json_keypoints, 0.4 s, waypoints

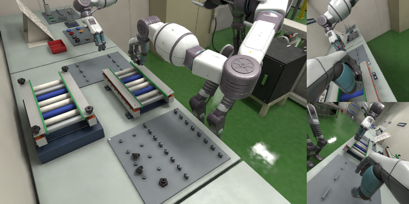R 671 -430 126, 0 0 -100, 0 100 0, 52, tips 21 22 153, 34 94 155, 9 94 154. L 560 -126 139, -1 1 -100, -17 99 1, 22, tips 21 -35 153, 34 -76 154, 9 -79 154. Base. Camera 1034 774 723, -40 -64 -66, -85 53 0
{"right": {"points": [671.1, -429.4, 245.6, 671.0, -465.7, 125.7, 670.8, -394.0, 125.4], "thumb": [21.3, 21.8, 152.9], "index": [33.8, 93.9, 154.9], "middle": [9.0, 93.9, 154.1]}, "left": {"points": [560.9, -127.3, 258.6, 556.3, -105.5, 138.8, 563.4, -146.8, 138.4], "thumb": [21.1, -35.0, 153.2], "index": [34.0, -76.2, 154.4], "middle": [8.9, -78.5, 154.2]}, "base": [0.0, 0.0, 0.000]}

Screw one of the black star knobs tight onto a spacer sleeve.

{"right": {"points": [671.2, -429.6, 245.6, 671.2, -465.8, 125.7, 671.0, -394.1, 125.5], "thumb": [21.3, 22.0, 152.9], "index": [33.7, 93.2, 154.8], "middle": [8.9, 93.2, 154.0]}, "left": {"points": [536.3, -199.7, 257.7, 533.9, -185.8, 137.8, 538.6, -212.2, 137.6], "thumb": [22.7, -57.5, 146.7], "index": [32.1, -67.0, 151.6], "middle": [8.5, -66.2, 149.4]}, "base": [-0.1, 0.0, 0.000]}
